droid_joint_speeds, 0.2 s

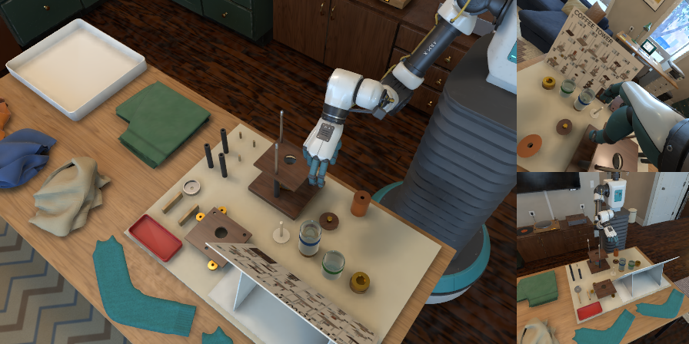R joints 27 15 111 23 -95 4, 535 -262 249, 7 10 -99, 99 12 8, 68, tips 15 5 125, 24 89 125, 7 89 125, -10 40 66, -21 39 60. Torso joints 417. Base. Camera 1127 36 1199, -42 -38 -83, -63 78 -3

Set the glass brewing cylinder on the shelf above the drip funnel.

[0.29, -0.46, -0.83, -0.18, 0.43, -0.66, 0.21, 0.000, -0.012, 0.000, 0.000, 0.009, 0.000, 0.000, 0.009, 0.000, 0.000, 0.000, 0.000, 0.000, 0.000, 0.000, 0.000, 0.000, 0.000, 0.00]
